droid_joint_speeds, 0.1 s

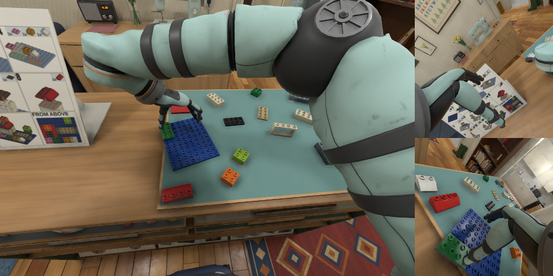R joints 134 21 -99 71 -130 138 -85, 554 7 56, 0 0 -100, 22 -98 0, 81, tips 13 -11 103, 18 88 105, 3 90 105. L joints 131 84 -55 96 145 -135 94, 504 278 332, 0 0 -100, -100 0 0, 81, tips 13 10 103, 18 -89 104, 3 -90 105. Torso joints 107. Base. Head -9 32. Camera 250 -11 348, 63 -13 -77, -14 -99 5

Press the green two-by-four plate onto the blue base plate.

[0.00, 0.09, 0.13, 0.24, -0.16, -0.08, -0.15, 0.00, 0.000, 0.000, 0.000, 0.000, 0.000, 0.000, 0.000, 0.000, 0.000, 0.07, -0.01, -0.02, -0.04, 0.04, -0.06, 0.03, 0.00, 0.000, 0.000, 0.000, 0.000, 0.000, 0.000, 0.000, 0.000, 0.000, -0.011, 0.000, 0.000, 0.00, 0.00, 0.00]
